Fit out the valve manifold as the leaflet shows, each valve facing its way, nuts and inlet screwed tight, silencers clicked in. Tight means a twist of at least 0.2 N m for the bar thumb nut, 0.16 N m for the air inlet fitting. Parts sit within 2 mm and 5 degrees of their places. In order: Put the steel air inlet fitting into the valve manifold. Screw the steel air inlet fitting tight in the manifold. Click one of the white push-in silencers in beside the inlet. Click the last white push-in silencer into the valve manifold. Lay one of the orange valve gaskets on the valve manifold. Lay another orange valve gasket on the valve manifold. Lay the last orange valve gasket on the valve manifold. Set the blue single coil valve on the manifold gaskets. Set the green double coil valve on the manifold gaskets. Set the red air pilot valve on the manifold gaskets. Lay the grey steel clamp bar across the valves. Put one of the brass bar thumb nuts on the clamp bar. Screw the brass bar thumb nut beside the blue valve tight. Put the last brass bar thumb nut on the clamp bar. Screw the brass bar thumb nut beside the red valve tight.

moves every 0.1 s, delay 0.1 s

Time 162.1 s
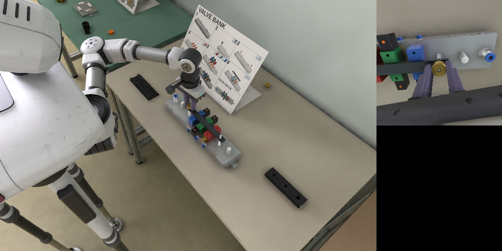C554 R500711428500600500445500583024e413663452

R499501499500557500500
R499500499500554500500
R499500499500535500500
hold
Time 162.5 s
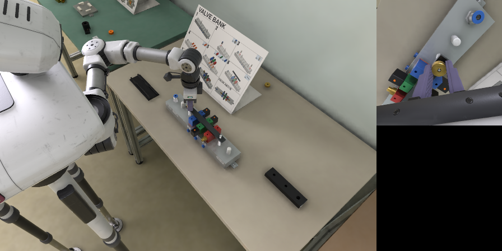C554 R500712428500600500513500599024e414666452

hold
hold
R499500499500501500514
R499500499500501500508
hold
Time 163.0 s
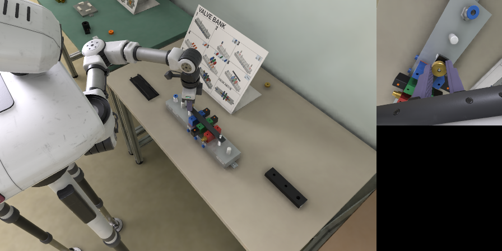C554 R500712427500600500514500599034e414666452

hold
R500501500500488500500
R500500500500466500500
R500500500500450500500
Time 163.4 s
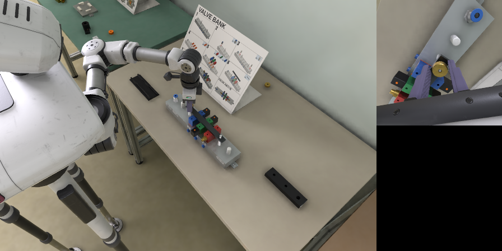C554 R500712427500600500491500600032e413665452

R500500500500445500500
R500500500500444500500
R500500500500444500500
R500500500500444500500
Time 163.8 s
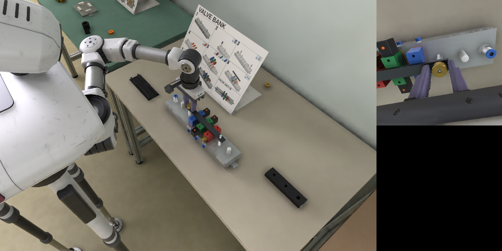C554 R500712427500600500421500562032e413661452

R500500500499444500500e500494499
R500500500499444500500
R500500500500444500500
R500500500500444500500
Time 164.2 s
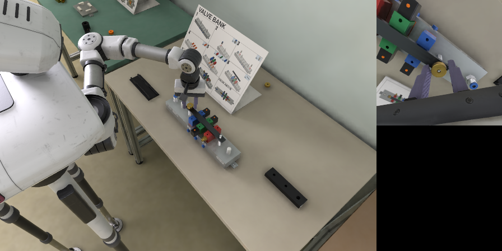C554 R500712427500600500401500484032e412657452

R500499500500445500500
R500500500500445500500
R500500500500444500500
R500500500500444500500e499490498
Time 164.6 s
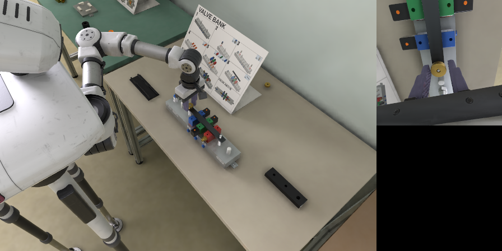C554 R499712427500600500444500417032e412652451

R500500500500444500500
R500500500500444500500
R500500500500444500500
R500500500500444500500
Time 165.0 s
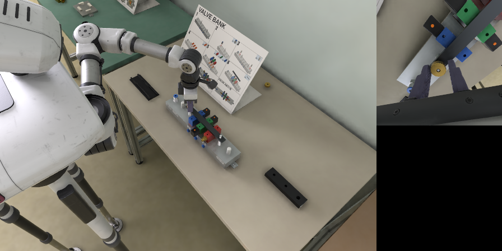C554 R500712427499600500523500403032e412646450

R500499500500445499500e500488496
R500499500500445500500
R500500500500444500500
R500500500500444500500e501487496
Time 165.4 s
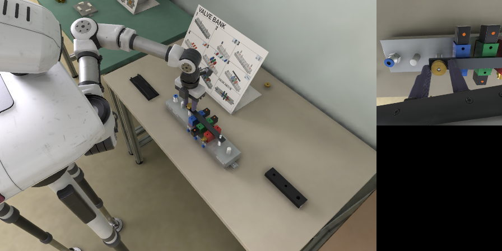C554 R500712427500600500587500451032e412640448

R500500500500444500500e500503501
R500500500500444500500
R500500500500444500500e501495498
R500500500500445500500e500503501
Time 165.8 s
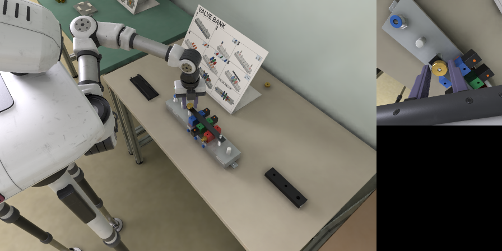C554 R499712427500600500595500531032e412639447

R500500500500445500500e500504501
R500500500500456500500
R500500500500478500500
hold
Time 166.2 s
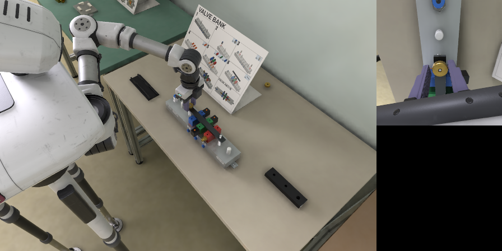C554 R499712427500600500561500579032e412639447

hold
R500500500500500500468
hold
hold
hold
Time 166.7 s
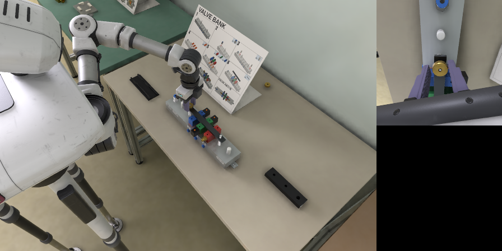C554 R500712428500600500561500579025e412639447

hold
hold
R499500499500513500500
R499500499500535500500
R499500499500550501500
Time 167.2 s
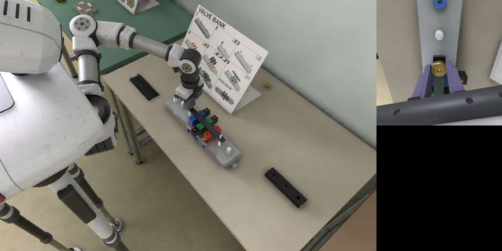C554 R500712428500600500571500570024e412640448

R499500499500555501500
R499500499500557500500
R499500499500557500500e499519505
R499500499500557500500
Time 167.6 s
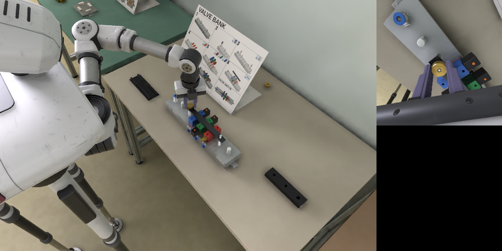C554 R500712428500600500600500498024e412647450

R499501499500557500500
R499501499500556500500
R499500499500556501500
R499500499500557501500
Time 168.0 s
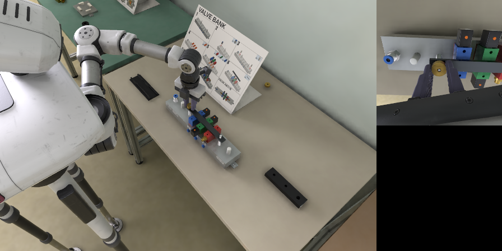C554 R500712427501600500567500425024e412652451

R499500499500557500500
R499501499500556500500
R499501499500556501500
R499501499500557501500e503514502
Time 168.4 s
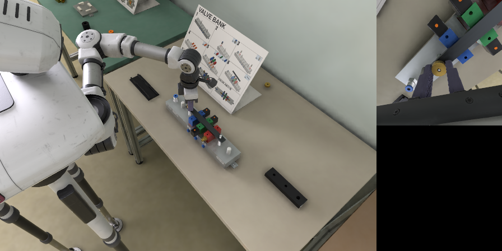C554 R500712428501600500490500400024e412657451

R499500499500557501500
R499500499500556500500
R499501498500556500500
R499501498500557501500
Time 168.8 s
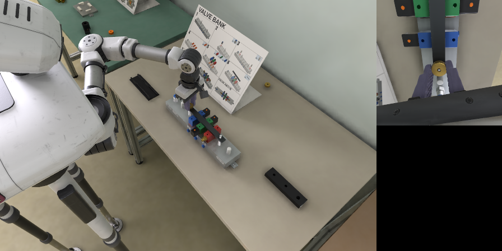C554 R500712428501600500420500439024e413662452

R499501498500557501500
R499501498500557500500
R499501498500557500500
R499501498500557501500
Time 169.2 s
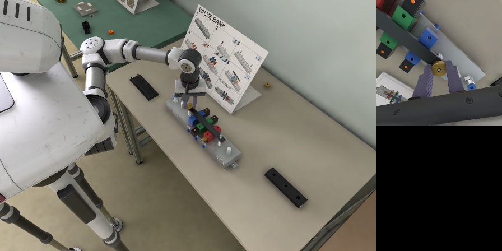C554 R500712428501600500402500518024e413665452

R499501498500556501500e501497500
R499501498500556501500e497491500
R498501498500557501500
R498501498500557501500
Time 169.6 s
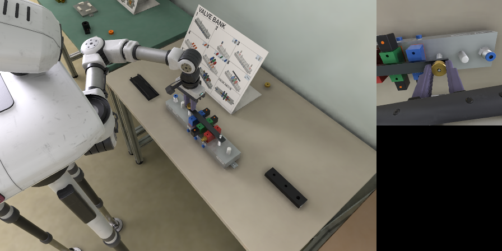C554 R500712428501600500446500584024e413664452

R498500499500556501500
R498500499500544501500
R498500499500523501500
hold
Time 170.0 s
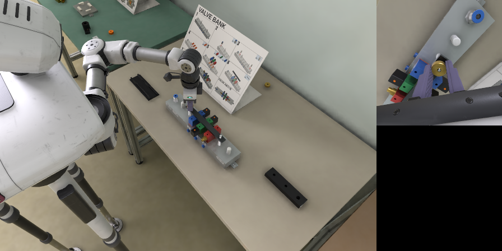C554 R500712428501600500512500599024e413666452

hold
R498500499500500501515
R498500499500500501508
hold
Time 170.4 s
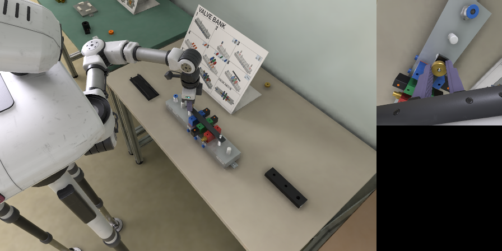C554 R500712427500600500515500599028e413666452

R499500499
hold
hold
R500500500500496500500
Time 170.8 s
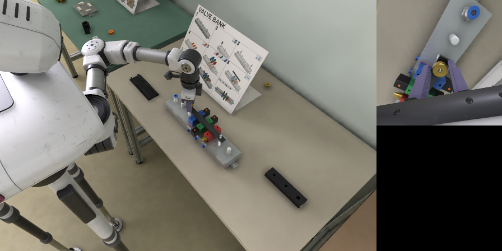C554 R500712427500600500515500599032e414666452

R500500500500477500500
R500500500500457500500
R500500500500448500500
R500500500500446500500
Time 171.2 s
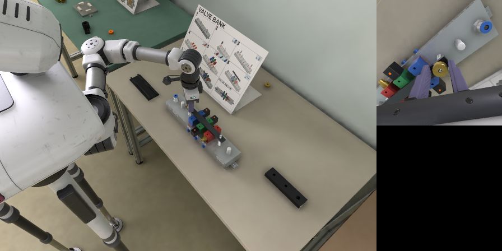C554 R500712427500600500463500593032e413663452

R500500500500445500500
R500500500500445500500
R500500500500446500500e497495500
R500500500500446500500
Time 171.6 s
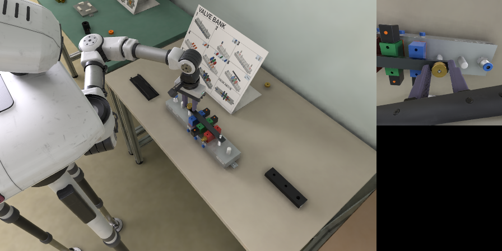C554 R499712427500600500408500538032e413660452

R500500500500445500500
R500500500500445500500
R500500500500445499500
R500500500500446499500
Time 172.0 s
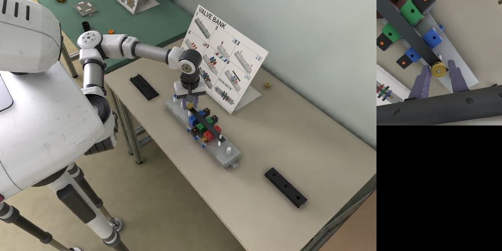C554 R499712427500600500413500450032e412656451

R500500500500446500500
R500500500499445500500
R500500500500445500500
R500500500500446500500
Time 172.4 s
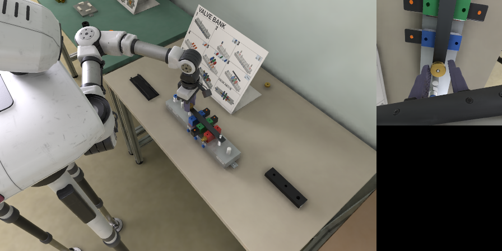C554 R499712427500600500466500406032e412650450

R500499500500446500500
R500500500500445500500e499489497
R500500500500445500500
R501500500500445499500
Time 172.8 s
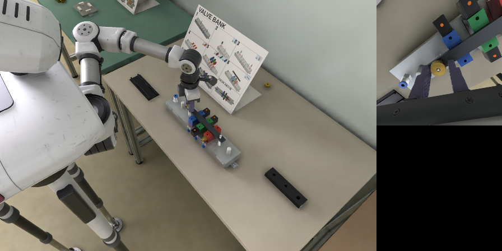C554 R500712427500600500553500415032e412645449

R500499500500446500500
R500500500500446500500
R500500500500445500500e500491497
R500500500500445500500e499505502
